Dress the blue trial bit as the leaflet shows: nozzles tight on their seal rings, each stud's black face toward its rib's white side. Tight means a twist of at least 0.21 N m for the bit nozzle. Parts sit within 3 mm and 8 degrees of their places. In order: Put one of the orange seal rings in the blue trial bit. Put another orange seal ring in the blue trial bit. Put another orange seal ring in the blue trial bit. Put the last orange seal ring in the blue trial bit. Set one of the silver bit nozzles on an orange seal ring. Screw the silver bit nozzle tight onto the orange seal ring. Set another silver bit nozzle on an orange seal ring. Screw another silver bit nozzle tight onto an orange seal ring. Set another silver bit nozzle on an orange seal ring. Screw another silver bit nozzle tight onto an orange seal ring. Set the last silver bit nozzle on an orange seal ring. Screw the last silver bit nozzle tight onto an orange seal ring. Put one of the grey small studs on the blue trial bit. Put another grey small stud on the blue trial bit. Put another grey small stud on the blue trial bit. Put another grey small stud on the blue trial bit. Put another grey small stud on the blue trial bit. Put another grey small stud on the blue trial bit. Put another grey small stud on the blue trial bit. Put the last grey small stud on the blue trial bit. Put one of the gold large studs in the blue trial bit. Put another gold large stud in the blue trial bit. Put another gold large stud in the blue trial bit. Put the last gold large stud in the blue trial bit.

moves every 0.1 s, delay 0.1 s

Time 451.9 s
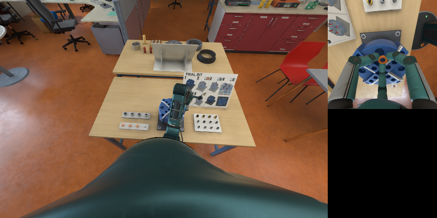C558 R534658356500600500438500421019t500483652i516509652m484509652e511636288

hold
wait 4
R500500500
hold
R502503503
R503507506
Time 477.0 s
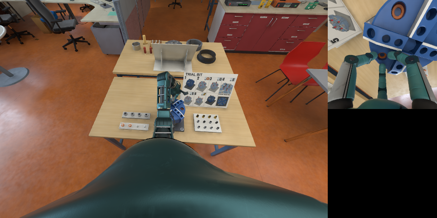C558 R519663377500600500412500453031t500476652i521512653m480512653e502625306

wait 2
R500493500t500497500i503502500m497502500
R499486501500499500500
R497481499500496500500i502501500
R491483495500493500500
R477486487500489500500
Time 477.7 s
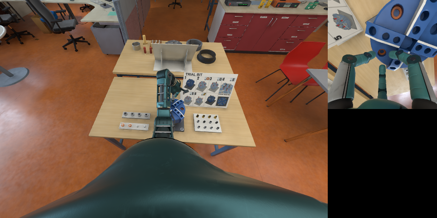C558 R518658377500600500413500450037t500473653i523514653m477513653e502624307

R463490480500486500500
R455495475499486500500
R453498475499487500500
R454499475500487500500
R454500475500487500500
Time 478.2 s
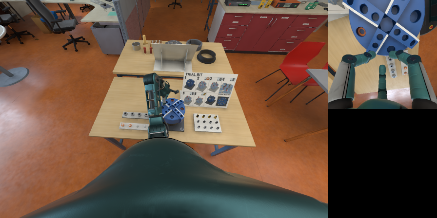C558 R496654365500600501429501430038t500473652i523514653m477514653e493631297

R454502476499487501500
R452504475499488501500
R453508475499488500500
R454512474500489500500
R456517476500489501500
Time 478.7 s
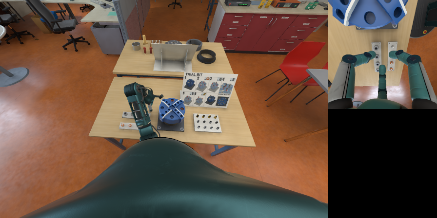C558 R474656354501600500444500417038t500473652i523514653m477514653e486635289

R458520478500489501500
R458524481499488501500
R458527484499488500500
R458530490500490500500
R458533493500492501500
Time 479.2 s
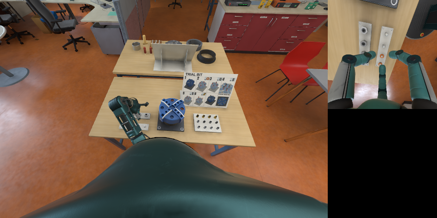C558 R450669344501600500463500407038t500473652i523514653m477514653e479638279

R461537496500493501500
R466539498500494501500
R475539499500495501500
R483536500501496501500
R491531501501497501500
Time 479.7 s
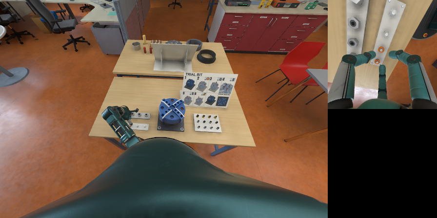C558 R435689342500600499473500404038t500473652i523514653m476514653e475637277

R496525501
R499518501
R499513501
R500509500
R500506500
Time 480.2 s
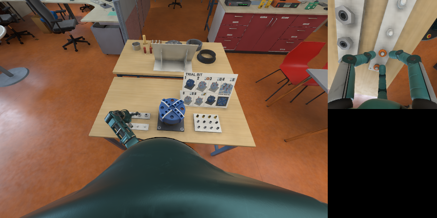C558 R433698343500600500474500403038t500473652i523514653m476514653e474637278

R501503500
hold
hold
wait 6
R500503500
R500506499
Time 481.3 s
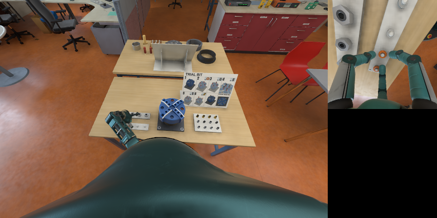C558 R434699343500600500474500403038t500473652i523514653m476514653e474637277

R501508499
R501510500
R501510500
R501508501
R500506501
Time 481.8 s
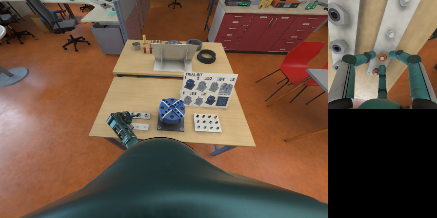C558 R434703342500600500474500403038t500473652i523514653m476514653e474637278

R500504501
hold
hold
Rt500503500i497499500m503498500
Rt500505500i496497500m505497500
Rt500505500
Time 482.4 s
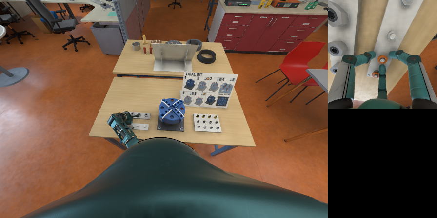C558 R434705343500600500474500403035t500474652i522513653m478513653e474637278

Rt500505500i495497500m505497500
Rt500505500i496497500m505497500
Rt500505500i495497500m505497500
Rt500505500i495497500m505497500
Rt500502499i497498498m503498498
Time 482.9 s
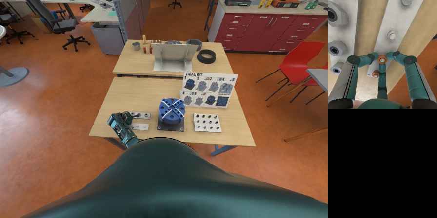C558 R434705343500600500474500403021t500481653i517510653m484509653e474637278

Rt500505497i492496496m508496496
hold
hold
hold
R500498500
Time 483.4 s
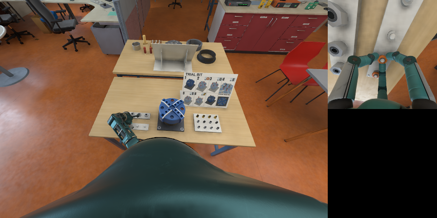C558 R434705343500600500474500403020t500482652i516509653m485509653e474637278

R500495500
R500490500
R500487499
R501481500
R503476500
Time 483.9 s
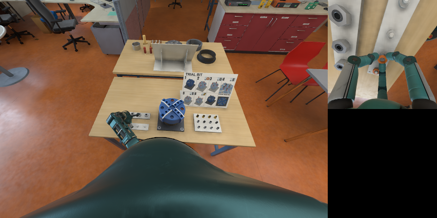C558 R434700342500600500474500403020t500482652i516509653m485509653e475637277

R510464501500501500500
R518455500500502500500
R526453501
R533456501499502499500
R537460502
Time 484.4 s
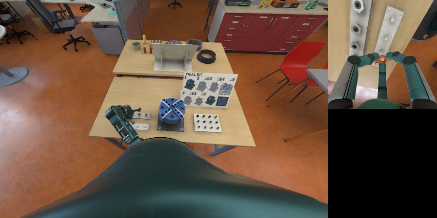C558 R444678343499600501472500404020t500482652i516509653m485509653e479639276

R538463503499502499500
R539466501
R540468499500502500500
R542471497500503500500
R543473497
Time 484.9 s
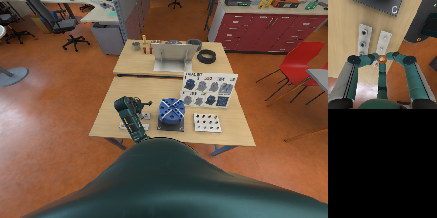C558 R462662343499600501469500405020t500482652i516509653m485509652e484640277

R547479497499503499500
R551485498499503499500
R553494498499503499500
R554499498500503499500i494495497m506496497
R555502498i494495497m505496497
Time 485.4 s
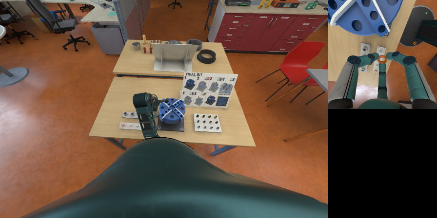C558 R487655341500600500464499407020t500482652i516509653m485509652e493641278

R554502497500502500500i494495497
R548503498500503500500i494495497
R539503499i494495496
R530504500500502499500i494495496m505496497
R522505500i494495497m505496497
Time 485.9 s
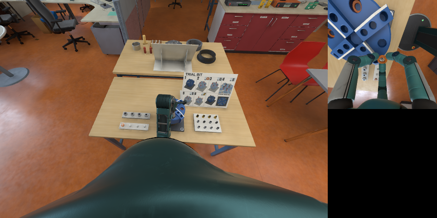C558 R511656340499600500461500408019t500482652i516509652m485509652e502642275

R513507500i494495497m505496497
R507509501i494495497
R503508501i494495497
R502505501i494495497m505496498
Ri494494497m505496498
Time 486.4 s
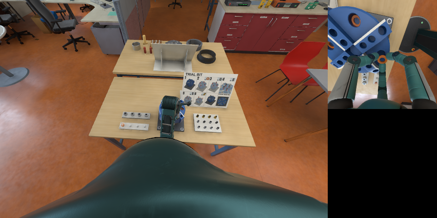C558 R517659341500600500460500408019t500482652i516509652m485509652e504643274

Ri494494497
Ri494494497m505496497
Ri495495497m505496497
Ri495494497m505496497
Rt500506497i495494497
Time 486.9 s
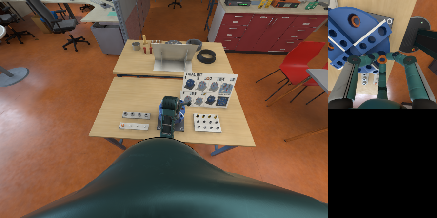C558 R517660341500600500460500408019t500482652i516509652m485509652e504643273

Ri495494497m505496498
Ri494494497m505496498
Rt500505498i494494497m505496498
Ri494494497m505496497
R499502501i494494497m505496497
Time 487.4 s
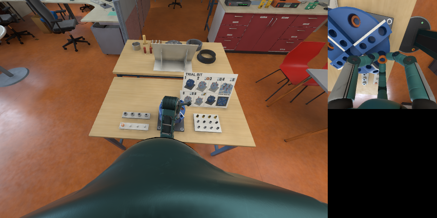C558 R517660341500600500460500408019t500482652i516509652m485509652e504643273

R499504501i494494497m505496497
R499506501i494494497m505496498
R500506501i494494497m505496498
R500504501i494494497m505496498
R499503501t500506498i495494497
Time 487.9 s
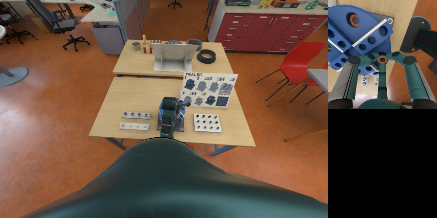C558 R516662341500600500460500408020t500482652i516509652m485509652e504643272

Ri495494497m505496497
Ri494494497m505496497
Ri494494497
Ri494494497m505496498
Ri494494497m505496498
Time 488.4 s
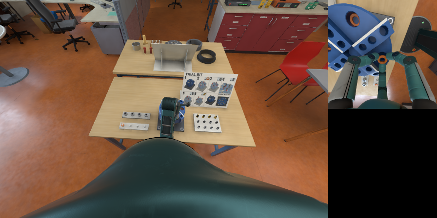C558 R516663341500600500460500408019t500482652i516509652m485509652e504643272

Ri494494497m505496498
Ri494494497
Ri494494497
Ri494494497
Ri494494496m505496497
Ri494494496m505496497
Rt500505498i495494497
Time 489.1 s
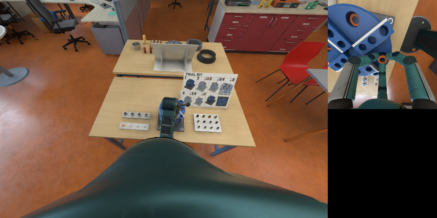C558 R516663341500600500460500408019t500482652i516509652m485509652e504643272

Ri495494497m504496497
Ri495494497m504496497
Ri495494497m504496498
Rt500506497i495494497m504496498
Ri495494497m504496498
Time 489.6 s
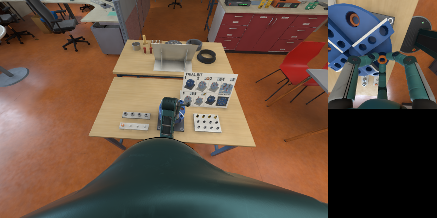C558 R516663341500600500460500408020t500482652i516509652m485509652e504643272

Ri495494497m505496498
Rt500505498i495494497m505496498
Ri495494497m505496498
Ri495494497m505496498
Ri495494498m504496498
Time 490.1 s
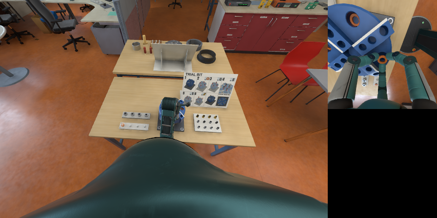C558 R516663341500600500460500408020t500482652i516509652m485509652e504643272

R501500500i495494497m504496497
R502501500t500506497i495494497m504496497
Ri495494497m504496498
Rt500505498i495494497m504496498
Ri495494497m504496498
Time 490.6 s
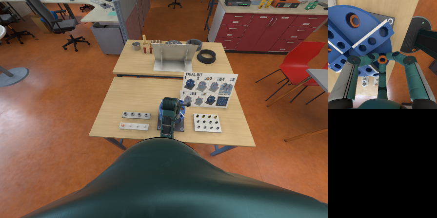C558 R517663341500600500460500408020t500482652i516509652m485509652e504643272

Ri495494497m505496498
Rt500506498i495494497m504496498
Ri495494497m504496498
Ri495494497m504496498
Ri495494497m504496498
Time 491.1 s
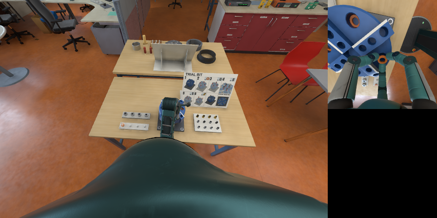C558 R517663341500600500460500408020t500482652i516509652m485509652e504643272

Ri495494497m504496498
Ri495494497m504496498
Ri495494497m504496498
R500499499i495494497m504496498
Ri495494497m504496498
Ri495494497m504496498
Ri495494497m504496498
Ri495494497m504496498
Ri495494497m504496498
Ri495494497m504496498
Ri495494497m504496498
Ri495494497m504496498
Ri495494497m504496498
Ri495494497m504496498
R499500501i495494497m504496498
Ri495494497m504496498
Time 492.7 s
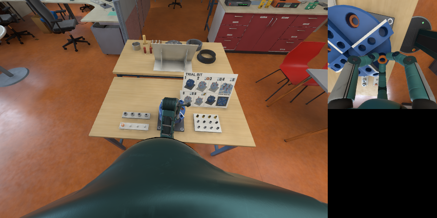C558 R517663341500600500460500408020t500482652i516509652m485509652e504644272

Ri495494497m504496498
R500501501i495494497m504496498
Ri495494497m504496498
R500500500i495494497m504496498
Ri495494497m504496498
Ri495494497m504496498
Ri495494497m504496498
Ri495494497m504497498
Ri495494497m504497498
Ri495494497m504497498
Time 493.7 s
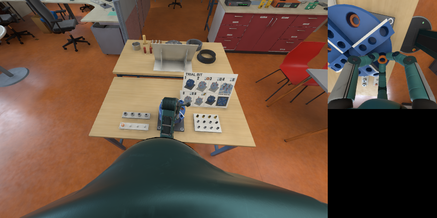C558 R516663341500600500460500408020t500482652i516509652m485509652e504643272

Rt500503499i497496499m502498499
Rt500501500i500499500m501500500
Rt500499500i501500500m499500500
Rt500498500i501501500m498501500
Ri502501500m498501500
Rt500497500i502501500m497501500
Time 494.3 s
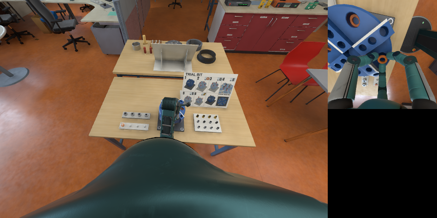C558 R516663341500600500460500408023t500480653i518510653m483510652e504643272

Rm497502500
hold
hold
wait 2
Ri501500500
hold
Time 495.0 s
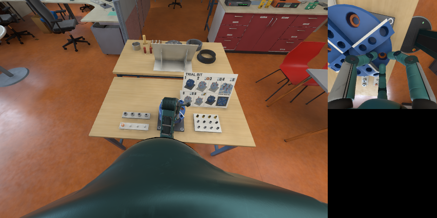C558 R516663341500600500460500408029t500477653i520512653m480512653e504643272

hold
R500493500t500495500i504502500m496502500
R499485500
R493480500500498500500
R485481500500495500500
R470487502500493500500
R457494504500493500500
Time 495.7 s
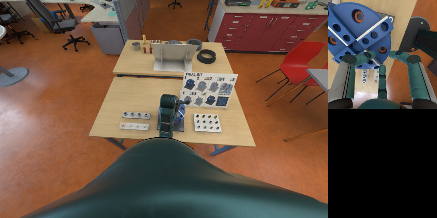C558 R514656341500600500463500407038t500472653i523514653m476514653e503642276

R448498506500493500500
R445500506500492500500
R445502504500493501500
R446504502500494501500
R448509502500494501500
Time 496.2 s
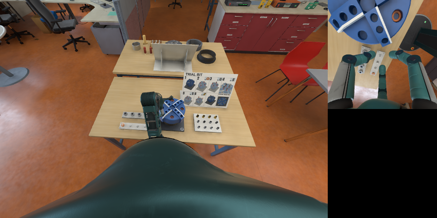C558 R489655344500600500475500403038t500472653i524514653m476514653e495641279

R450515504500494500500
R452520505500495500500
R453522505500495501500
R455524504500495501500
R455524502500495501500
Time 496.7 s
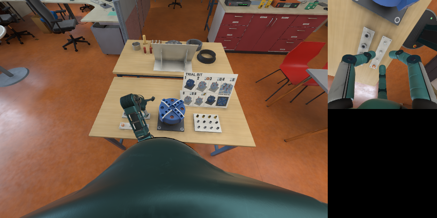C558 R463663346501600500485500401038t500472653i524514653m476514653e486640279

R453523499500496501500
R451522497501497501500
R452524497501498500500
R454526496500498500500
R457528497500498501500
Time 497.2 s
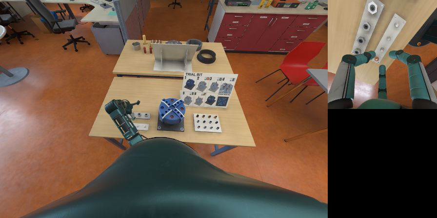C558 R437676346501600500491500400038t500472653i524514653m476514653e475636280

R461529497501498501500
R469529497501498501500
R477528498
R487526499500499501500
R494523500
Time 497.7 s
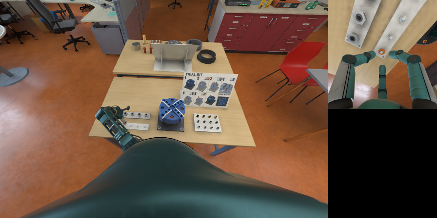C558 R420691344500600500494500400038t500472653i524514653m476514653e467632281

R498518500
R499513500
R499509499
R499506499
R500504499
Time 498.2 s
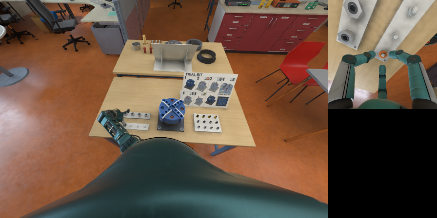C558 R419699344500600500495500400038t500472653i524514653m476514653e466632282

hold
hold
hold
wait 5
R500502500
R500505499
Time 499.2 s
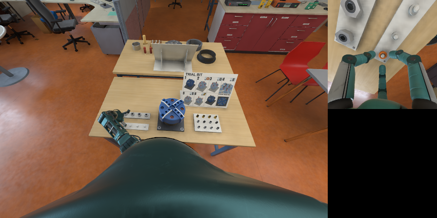C558 R419699344500600500495500400038t500472653i524514653m476514653e466632282

R500508499
R500510498
R500508499
R500506499
R500505499
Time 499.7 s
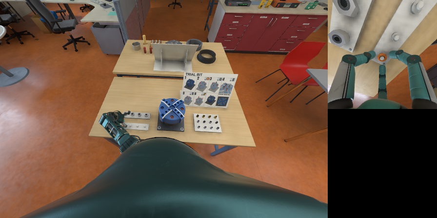C558 R419703343500600500495500400038t500472653i524514653m476514653e466632282

R500504499
hold
hold
R501500501t500503500i498499500m502499500
R501500502t500504498i495497498m505497498
Rt500502500i498499500m502499500
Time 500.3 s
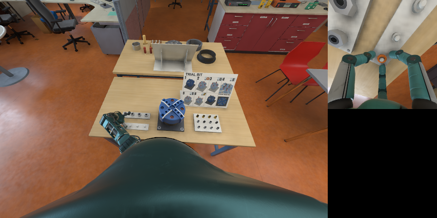C558 R419704343500600500495500400036t500474653i523513653m477513653e465631282

R500500501
hold
hold
Rt500503500i497498500m502499500
Rt500506500i495497500m504497500
Ri495497500
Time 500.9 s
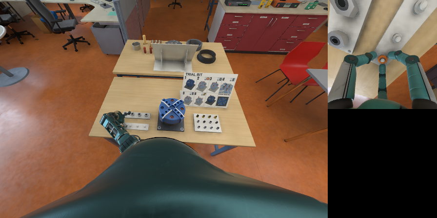C558 R419705344500600500495500400028t500478653i519511653m480512653e465631282

Rt500506500i495497500m504497500
Rt500506500i495497500m505497500
Rt500501499i498499499m501499499
Rt500503498i494497497m505497497
Rt500506497i492495495m508496496
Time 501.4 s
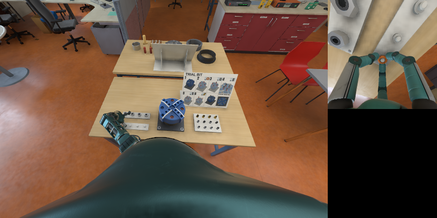C558 R419704344500600500495500400021t500482653i516509653m483510653e465631282

hold
hold
R500498500i493496497
R500495500
R500491500
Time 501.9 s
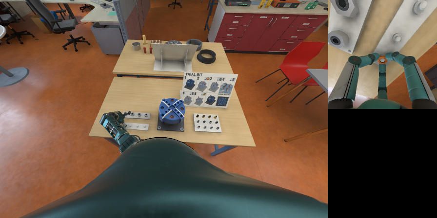C558 R419704344500600500495500400020t500483652i515509653m483510652e465631282

R500488500
R502482500500502500500
R505475501500506500500
R514466504500510500500
R525460507500513499500
